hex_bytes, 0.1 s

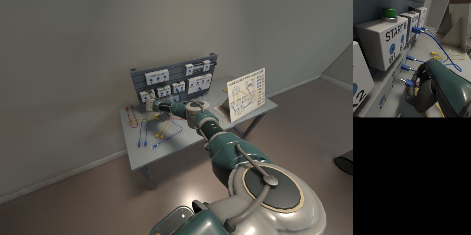R -81 624 661, -13 88 46, 91 -9 42, 3, tips 18 34 106, 18 58 107, 7 45 63, -10 43 56, -22 42 51. Base. Head -33 48. Camera 1450, 0 74 67, 100 0 0

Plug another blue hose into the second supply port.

800800800800800800FFF800800800800800800800800800800800800800800800800800800800800
